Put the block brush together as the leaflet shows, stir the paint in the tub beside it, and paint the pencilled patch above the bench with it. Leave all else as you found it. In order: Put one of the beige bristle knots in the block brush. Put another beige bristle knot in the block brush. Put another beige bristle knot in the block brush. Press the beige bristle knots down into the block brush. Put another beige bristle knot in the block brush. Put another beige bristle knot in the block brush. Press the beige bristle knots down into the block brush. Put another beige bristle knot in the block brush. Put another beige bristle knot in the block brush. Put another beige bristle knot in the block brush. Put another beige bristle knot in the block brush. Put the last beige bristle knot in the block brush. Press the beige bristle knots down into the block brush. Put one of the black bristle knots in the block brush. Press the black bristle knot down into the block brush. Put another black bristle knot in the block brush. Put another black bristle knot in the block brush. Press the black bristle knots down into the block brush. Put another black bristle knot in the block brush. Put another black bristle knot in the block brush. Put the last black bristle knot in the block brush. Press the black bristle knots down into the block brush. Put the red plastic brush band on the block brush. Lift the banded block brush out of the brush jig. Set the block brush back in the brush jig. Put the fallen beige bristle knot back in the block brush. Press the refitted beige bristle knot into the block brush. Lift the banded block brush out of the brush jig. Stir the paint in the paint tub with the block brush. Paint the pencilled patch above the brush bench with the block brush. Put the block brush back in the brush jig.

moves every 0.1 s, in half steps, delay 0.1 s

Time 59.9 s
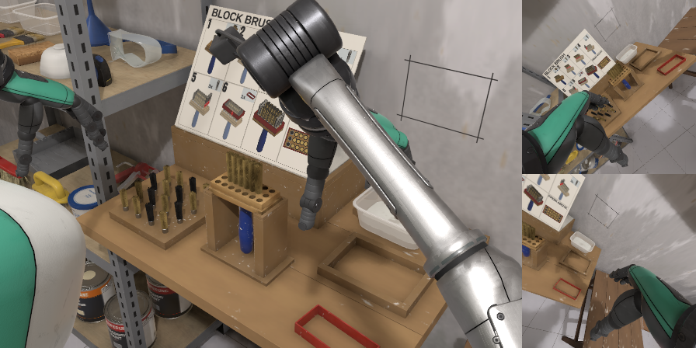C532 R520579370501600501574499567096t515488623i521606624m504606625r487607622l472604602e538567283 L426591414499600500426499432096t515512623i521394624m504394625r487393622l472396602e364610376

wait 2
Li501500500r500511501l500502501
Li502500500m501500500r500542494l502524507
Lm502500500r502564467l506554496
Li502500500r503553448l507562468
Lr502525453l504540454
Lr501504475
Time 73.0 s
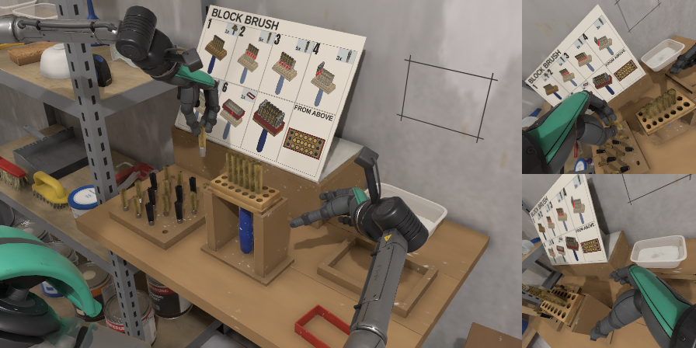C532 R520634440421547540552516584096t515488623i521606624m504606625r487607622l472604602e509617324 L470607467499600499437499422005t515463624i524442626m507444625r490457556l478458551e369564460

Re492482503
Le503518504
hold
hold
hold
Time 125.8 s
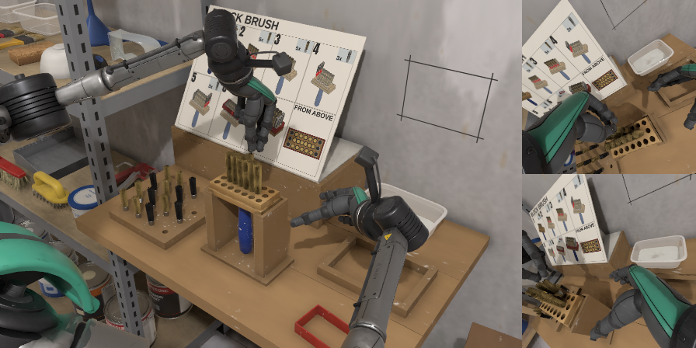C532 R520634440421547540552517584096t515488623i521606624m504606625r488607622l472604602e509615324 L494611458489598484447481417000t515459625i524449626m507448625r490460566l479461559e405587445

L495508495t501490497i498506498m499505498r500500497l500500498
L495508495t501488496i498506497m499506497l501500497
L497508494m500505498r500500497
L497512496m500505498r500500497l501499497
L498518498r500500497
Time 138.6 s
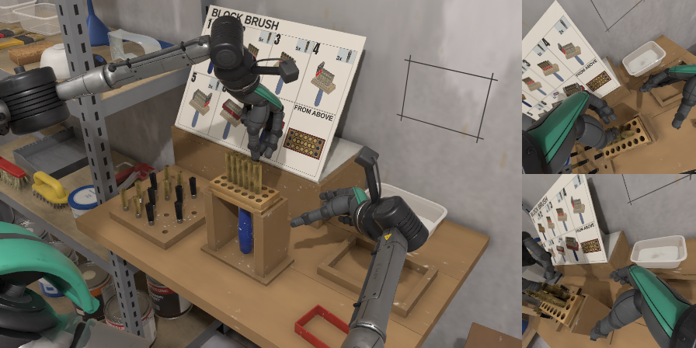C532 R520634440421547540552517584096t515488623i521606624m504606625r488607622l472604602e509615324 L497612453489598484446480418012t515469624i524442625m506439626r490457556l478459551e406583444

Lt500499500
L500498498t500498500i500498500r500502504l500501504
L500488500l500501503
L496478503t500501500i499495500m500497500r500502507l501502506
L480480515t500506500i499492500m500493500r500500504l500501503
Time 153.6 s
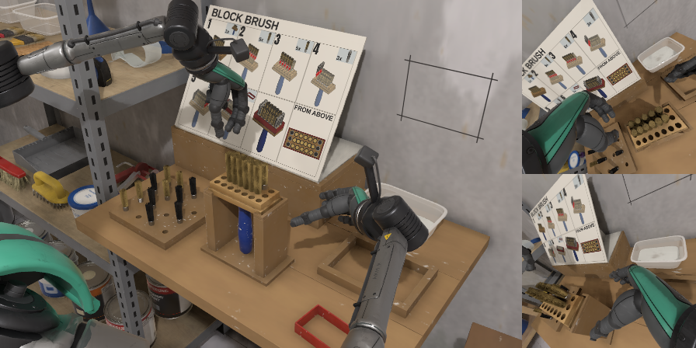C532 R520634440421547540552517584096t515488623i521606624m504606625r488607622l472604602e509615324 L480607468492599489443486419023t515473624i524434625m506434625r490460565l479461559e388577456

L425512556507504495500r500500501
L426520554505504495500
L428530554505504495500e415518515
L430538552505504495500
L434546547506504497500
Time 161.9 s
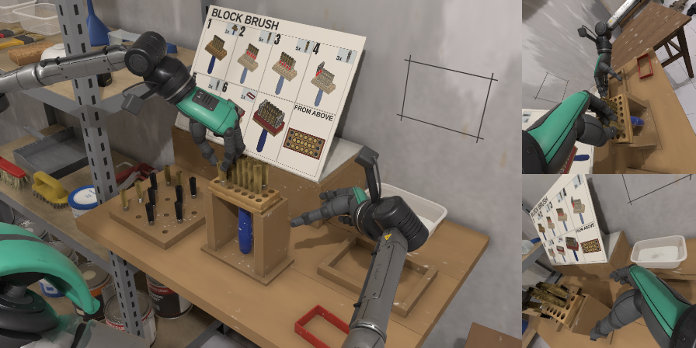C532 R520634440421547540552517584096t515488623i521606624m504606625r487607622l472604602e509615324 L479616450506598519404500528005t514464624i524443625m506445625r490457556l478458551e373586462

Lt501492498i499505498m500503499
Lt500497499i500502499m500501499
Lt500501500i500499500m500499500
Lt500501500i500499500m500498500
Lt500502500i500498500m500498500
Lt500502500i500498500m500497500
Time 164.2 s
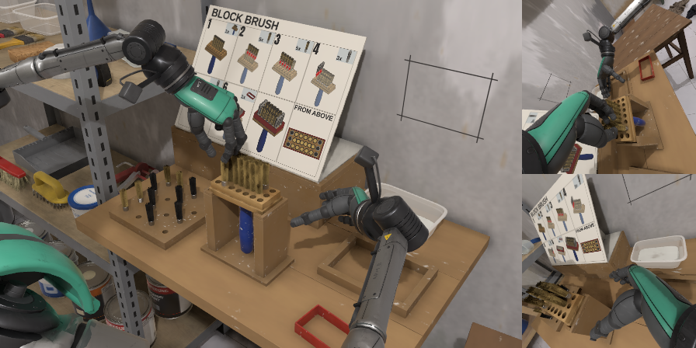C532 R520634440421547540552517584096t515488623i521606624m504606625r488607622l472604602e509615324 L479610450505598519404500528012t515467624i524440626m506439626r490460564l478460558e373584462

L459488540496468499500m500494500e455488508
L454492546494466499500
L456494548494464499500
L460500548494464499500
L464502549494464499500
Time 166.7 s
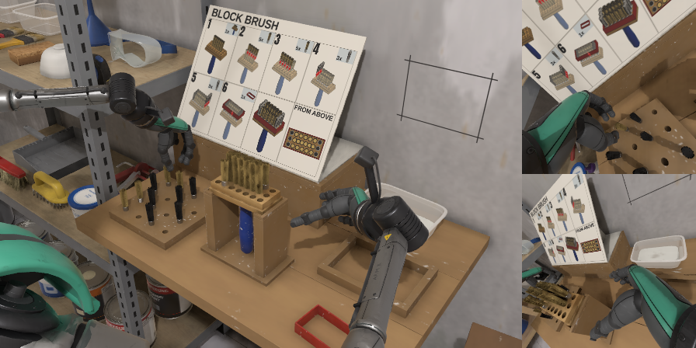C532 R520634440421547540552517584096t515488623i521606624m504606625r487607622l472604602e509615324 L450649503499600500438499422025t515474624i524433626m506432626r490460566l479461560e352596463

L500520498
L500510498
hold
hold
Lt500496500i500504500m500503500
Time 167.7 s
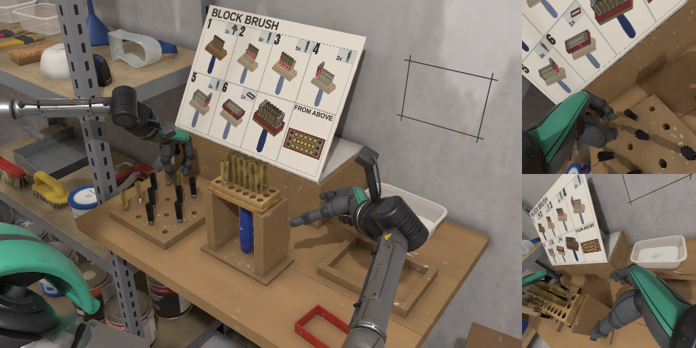C532 R520634440421547540552517584096t515488623i521606624m504606625r488607622l472604602e509615324 L450653502499600500438499422010t515466625i524441626m506440626r490460566l479461560e352598463

Lt500495500i500507500m500506500
Lt500498499i499502499m500502499
Lt501493497i499503498m500503498r500500499l500500499
Lt501488496i498504498m500504497r500500497l500500497
Lt501487496i499505498m500505497
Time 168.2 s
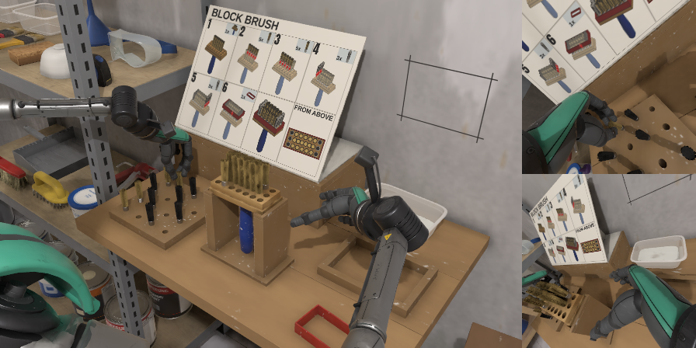C532 R520634440421547540552517584096t515488623i521606624m504606625r488607622l472604602e509615324 L450653502499600500438499422006t515465624i524444626m506443626r490460565l479461559e352598463

Li499506498r500500497
Lm499506497r500500497l501499497
hold
Li498506498r500500497
Lr500500497l500500498
hold
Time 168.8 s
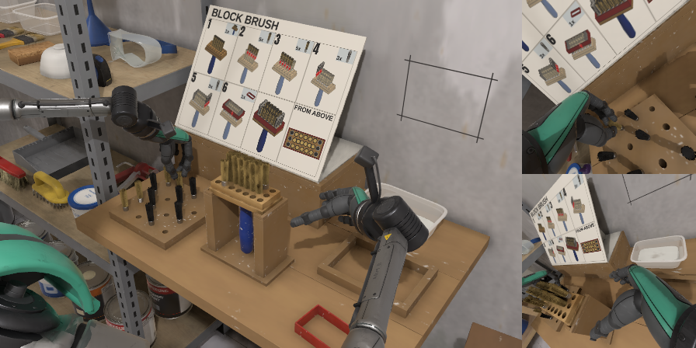C532 R520634440421547540552517584096t515488623i521606624m504606625r487607622l472604602e509615324 L450653502499600500438499422005t515464624i524444626m506443625r490460560l479460555e352598463

L500496500r500499497l500500498
L500492500
L498484500
L498472500r499499499l500499499
L498460498
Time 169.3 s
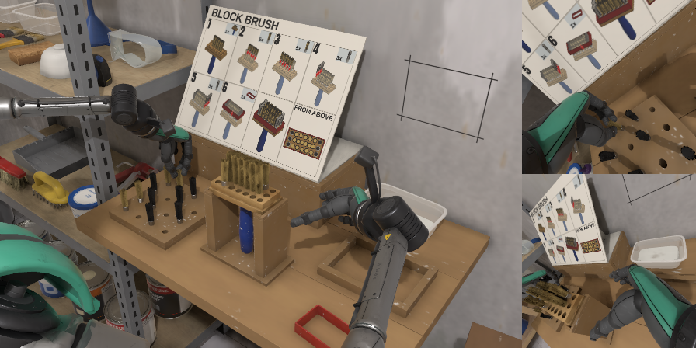C532 R520634440421547540552517584096t515488623i521606624m504606625r488607622l472604602e509615324 L450651502499600500438499422005t515464624i524444626m506443625r490459557l479460552e351597463

L499448496
L499438492m500505498r500499499l500499499e496474503
L500432486
L503428475
L505428463
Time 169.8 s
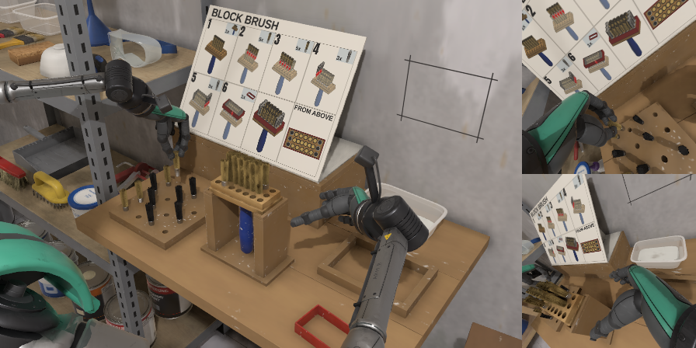C532 R520634440421547540552517584096t515488623i521606624m504606625r488607622l472604602e509615324 L450638501499600500438500422005t515464624i524444626m506443625r490458556l478458551e350592463

L510428452500504500500
L513434446502518500500
L515442444504530501500e498476500
L515450444506536503500
L518454441506536503500
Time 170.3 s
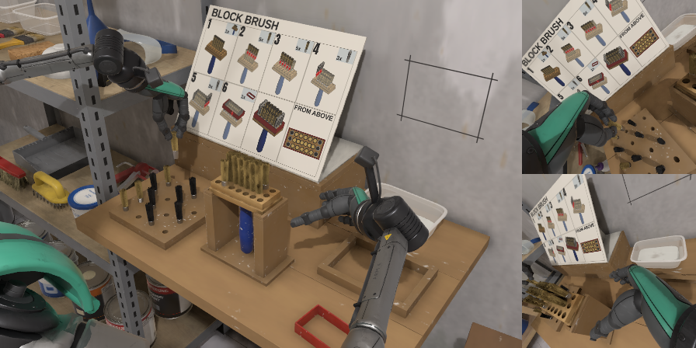C532 R520634440421547540552517584096t515488623i521606624m504606625r488607622l472604602e509615324 L452620489499600502429501429005t515464624i524444626m506443625r490458556l478458551e350586464

L518458439504536501500
L520460437504536501500
L520466437506536501500
L524472434506536501500
L527476432504536501500
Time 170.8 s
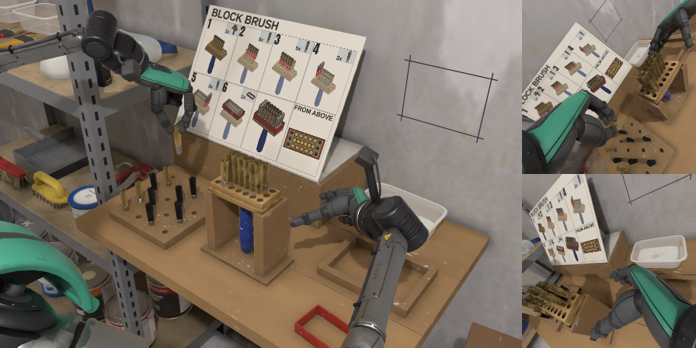C532 R520634440421547540552517584096t515488623i521606624m504606625r488607622l472604602e509615324 L458609471499600509409503459005t515464624i524444626m506443625r490458556l478458551e354583464

L532480433504536501500e528486500
L536484435506536501500
L540488434506536501500
L542492436506536501500
L545498440506536501500
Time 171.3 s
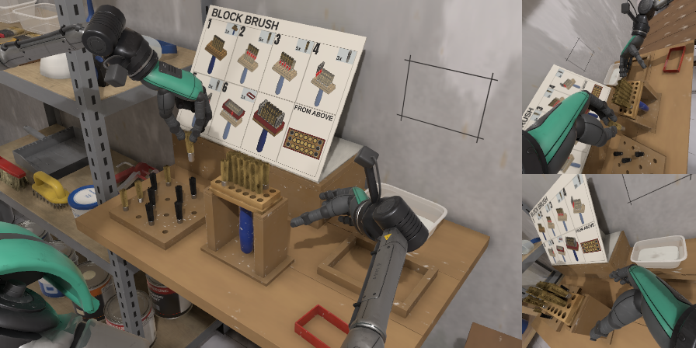C532 R520634440421547540552517584096t515488623i521606624m504606625r488607622l472604602e509615324 L467604454502599515400503492005t515464624i524444626m506443625r490458556l478458551e363581463

L547508445504536501500
L551516455504534501500
L546524480504530501500
L539530503504526499500
L524530517504516499500
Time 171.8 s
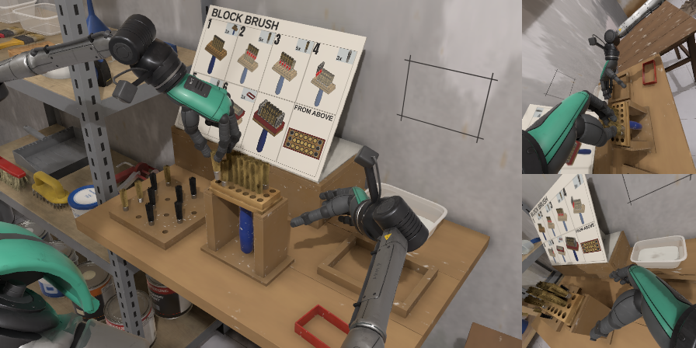C532 R520634440421547540552517584096t515488623i521606624m504606625r487607622l472604602e509615324 L479608444505598519402501522005t515464624i524444626m506443625r490458556l478458551e375583461

L513524519502506500500
L504514514e498500500
L501508508
hold
hold
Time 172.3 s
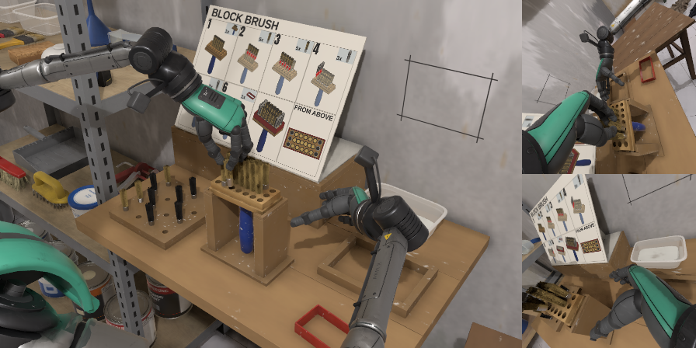C532 R520634440421547540552517584096t515488623i521606624m504606625r488607622l472604602e509615324 L482613447506598519404500527005t515464624i524444626m506443625r490458556l478458551e376584461

hold
L500500502
L502502502
L502504502
L500508502
L500508502
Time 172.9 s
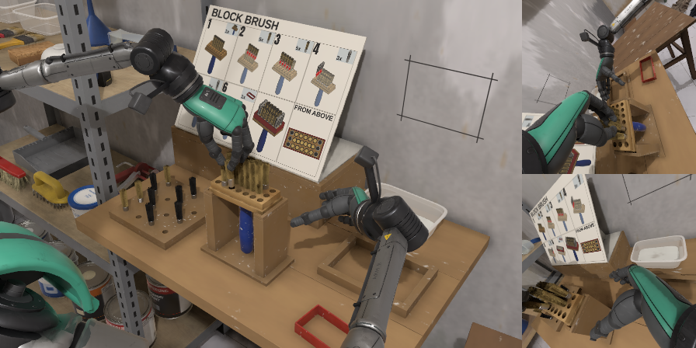C532 R520634440421547540552517584096t515488623i521606624m504606625r488607622l472604602e509615324 L482613447506598519404500527005t515464624i524444626m506443625r490458556l478458551e376585461

L500508502
L500506502
L500506502
hold
hold
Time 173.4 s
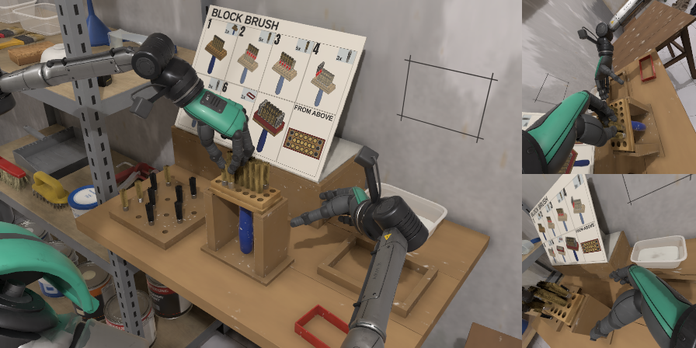C532 R520634440421547540552517584096t515488623i521606624m504606625r488607622l472604602e509615324 L482615448506598519404500527005t515464624i524444626m506443625r490458556l478458551e376586461

hold
hold
Lt502493498i499504498m500503499
Lt501498500i500502500m500501500
Lt500501500i500499500m500499500
Lt500501500i500499500
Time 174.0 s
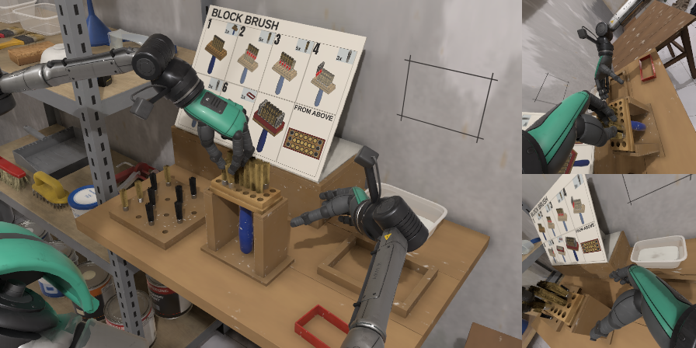C532 R520634440421547540552517584096t515488623i521606624m504606625r488607622l472604602e509615324 L482616448506598519404500527006t515465625i524444626m506443626r490458556l478458551e376586461

Lt500502500i500498500m500498500
Li500498500m500497500
Li500498500
Lm500497500
Lt500499500m500497500
L500494498
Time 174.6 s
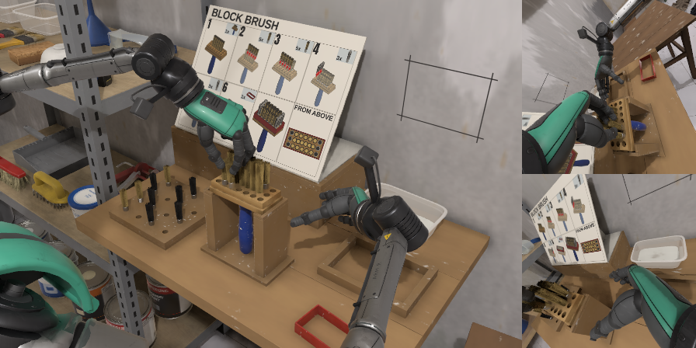C532 R520634440421547540552517584096t515488623i521606624m504606625r488607622l472604602e509615324 L482616448506598519404500527011t515467625i524441626m506441625r490458556l478458551e376586461

L500488498
L500482498
L498478500
L498484500t500501500i500499500m500501501r500500503l500502504
Lm500501500r500501504l500501503
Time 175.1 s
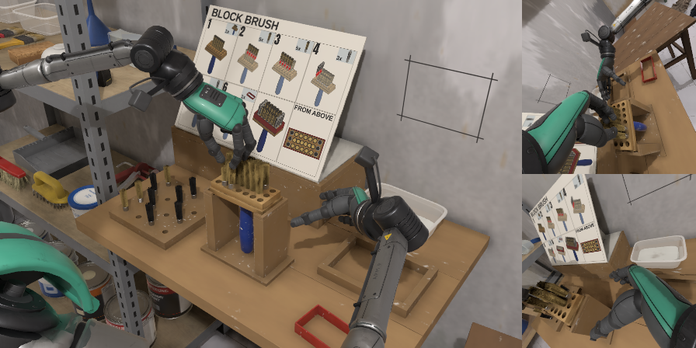C532 R520634440421547540552517584096t515488623i521606624m504606625r487607622l472604602e509615324 L482612448506598519404500527011t515466625i524441626m506438625r490458556l478458551e376584461

Lr500502507l501502506
Lr500500504l500500503
Lr500500504l500500503
Lr500500502l500500502
L500494500r500500502
L500484500r500500502
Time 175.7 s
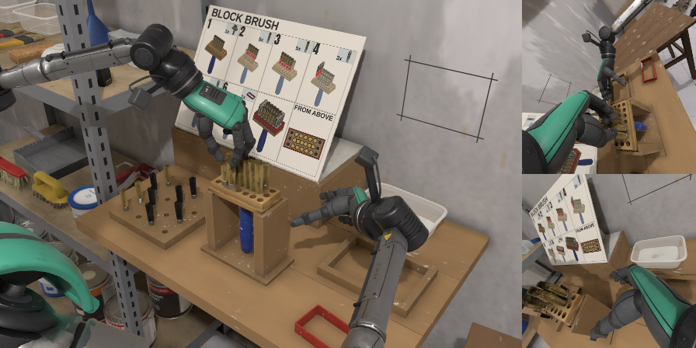C532 R520634440421547540552517584096t515488623i521606624m504606625r488607622l472604602e509615324 L482612448506598519404500527012t515467625i524440626m506439625r490459564l478460558e377584461

L489480508498492498500t500505500i500495500m500495500r500500502l500500501
L469484524496480499500t500507500i500493500m500493500
L451490539496470499500r500501501
L443490544494466499500l501501501
L439492542494464499500e441492510
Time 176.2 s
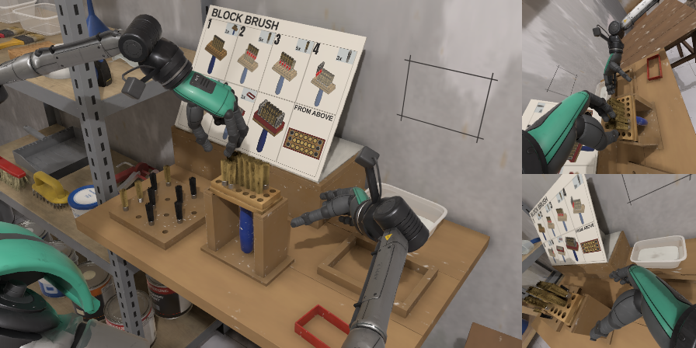C532 R520634440421547540552517584096t515488623i521606624m504606625r487607622l472604602e509615324 L475608453504598517401502511025t514473625i524433626m506433625r490459566l478460559e368583463

L439496540494462499500
L439500540494462499500
L438502538494464499500
L436508537494464499500
L436512537494464499500
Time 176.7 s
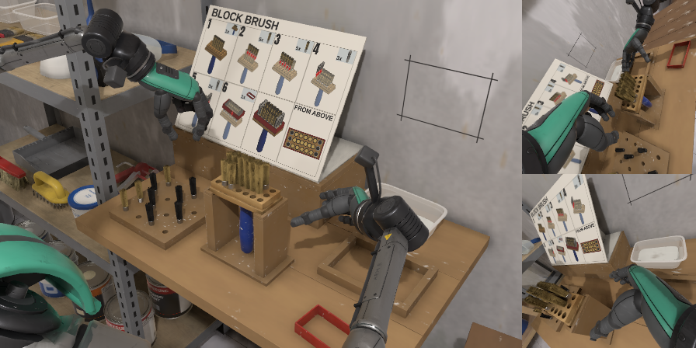C532 R520634440421547540552517584096t515488623i521606624m504606625r487607622l472604602e509615324 L459608464501599512403504477026t514474625i524433626m506433625r490460566l479461560e352583464

L438516536494464499500e445500493
L440518536494464501500
L440522534494464501500
L440530532492464499500
L443534530494464499500
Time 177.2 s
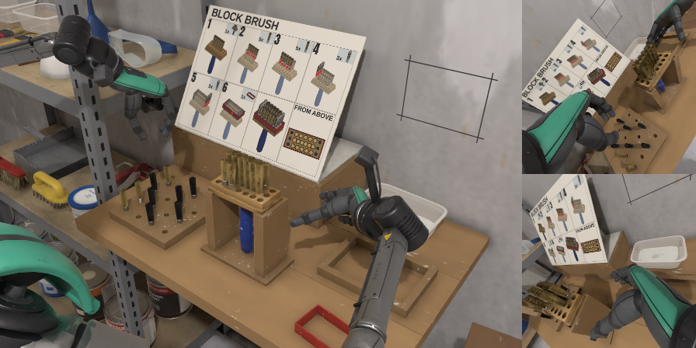C532 R520634440421547540552517584096t515488623i521606624m504606625r488607622l472604602e509615324 L443613473499600506416503446026t514474625i524433626m506433625r490460566l479461560e337584462

L445540527494464499500
L449546525494466499500
L453552526494468499500
L459560524496478501500
L461568523
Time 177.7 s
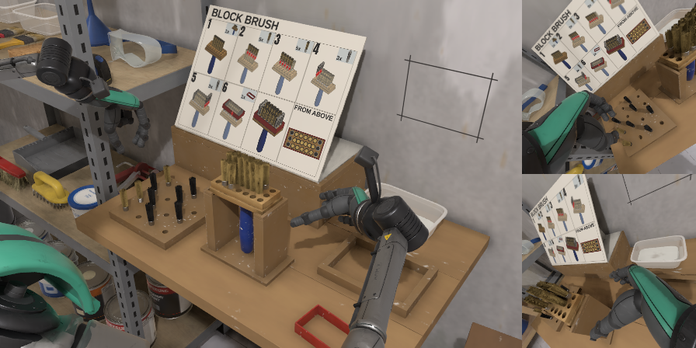C532 R520634440421547540552517584096t515488623i521606624m504606625r488607622l472604602e509615324 L431623480500600501434500425026t514474625i524433626m506433625r490460566l479461560e329587459

L466572519500498500500
L474572514e476508487
L483570506
L490564503
L496556501
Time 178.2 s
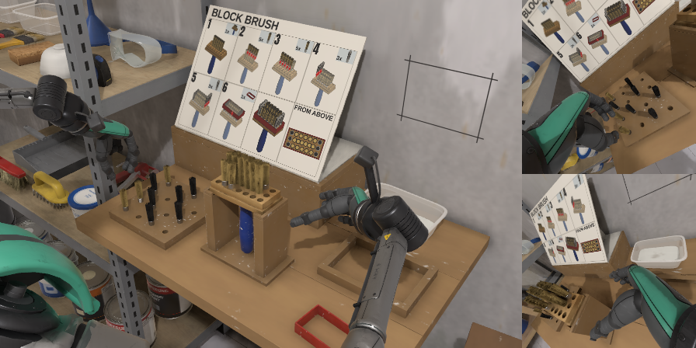C532 R520634440421547540552517584096t515488623i521606624m504606625r488607622l472604602e509615324 L423644484500600500437500422026t514474625i524433626m506432625r490460566l479461560e322591455

L498544500
L500532500
L500520498
L500508498
hold
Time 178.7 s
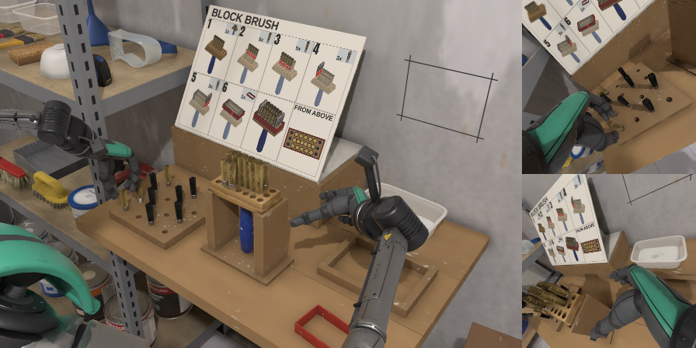C532 R520634440421547540552517584096t515488623i521606624m504606625r487607622l472604602e509615324 L422653484500600500437500422026t514474625i524433626m506432625r490460566l479461560e322593455

L500500500
Lt501495500i500504500m500502500
Lt501493500i500507500m500505500
hold
Lt500495500i499507500m500505500
Lt500495500i499507500m500505500
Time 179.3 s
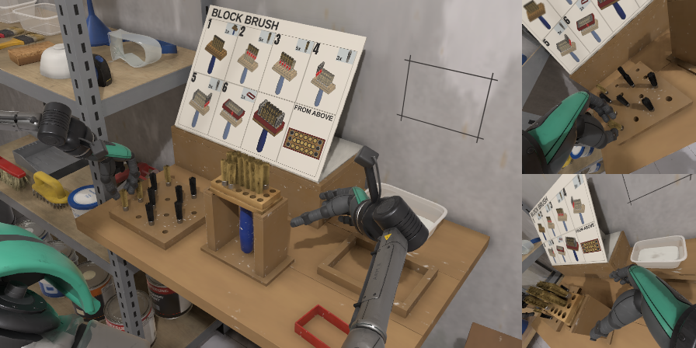C532 R520634440421547540552517584096t515488623i521606624m504606625r488607622l472604602e509615324 L422653484500600500437500422015t515468625i524439626m506436625r490460566l479461560e322593455

Lt500495500i500507499m500505500
Lt500495500i500507499m500505500
Lt500498499i500503499m500501500
Lt500493498i499503499m500502499r500500499l500500499
Lt501488495i499504498m500504497r500500497l500500497
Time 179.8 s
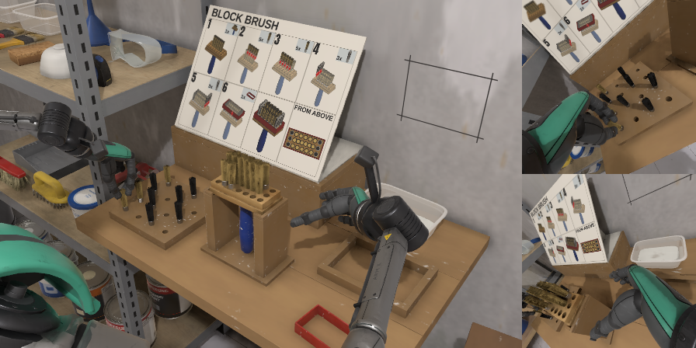C532 R520634440421547540552517584096t515488623i521606624m504606625r488607622l472604602e509615324 L423653484500600500437500422007t515465625i524446626m506441626r490460566l479461560e322593455

Lt501487495i498505498m500505497
Lt502488496r500500497l501500497
Li498506498m500507497r500500497l501499497
Li499506498r500500497
Lr500500497l500500498
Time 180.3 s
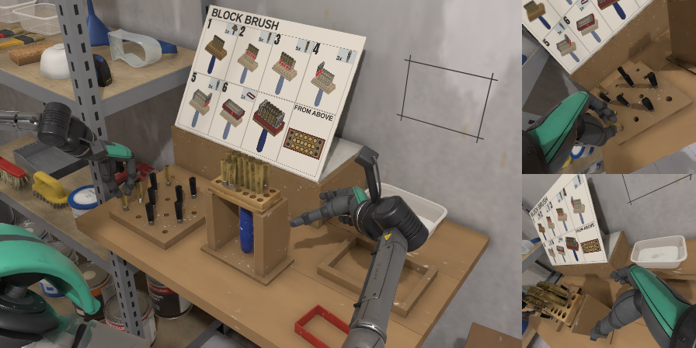C532 R520634440421547540552517584096t515488623i521606624m504606625r488607622l472604602e509615324 L423653484500600500437500422004t515463624i523446625m506440625r490460562l479461556e322593455

Lr500500497l500500498
hold
L500496500r500499497l500499498
L500490500
L500482500
